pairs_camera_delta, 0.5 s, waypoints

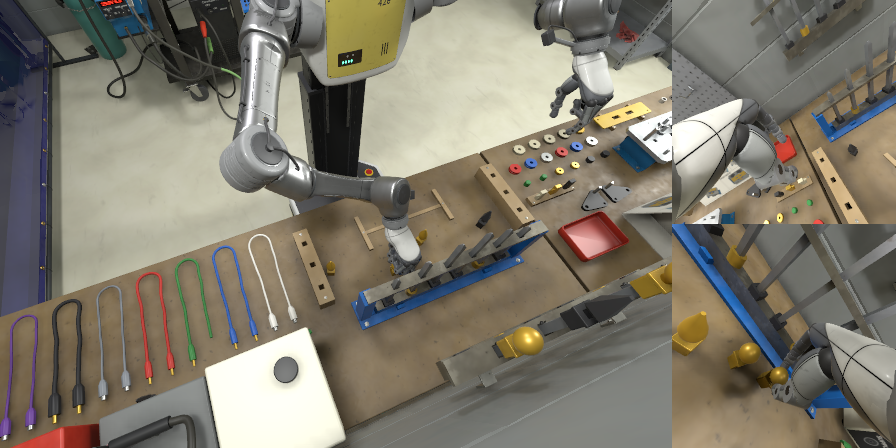R 170 116 928, -19 58 79, 58 72 -39, 13, tips 15 30 134, 16 71 135, 7 48 74, -11 44 66. L 538 -244 787, 0 48 88, -38 -81 44, 25, tips 14 -22 134, 16 -80 135, 7 -47 80, -11 -43 71. Base. Camera 1727, 0 -47 -88

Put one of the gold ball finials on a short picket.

R: position x=-6 y=-16 z=-18 grip=-13 thumb thumb_x=+0 thumb_y=+11 thumb_z=-3 index index_x=+1 index_y=-11 index_z=-3 middle middle_x=+0 middle_y=+0 middle_z=-6 ring ring_x=+0 ring_y=+2 ring_z=-5 | L: grip=-1 thumb thumb_x=+0 thumb_y=+0 thumb_z=+0 index index_x=+0 index_y=+0 index_z=+0 middle middle_x=-1 middle_y=+0 middle_z=+0 ring ring_x=+0 ring_y=+0 ring_z=+0 | base forward=+0 left=+0 turn_left=+0.0
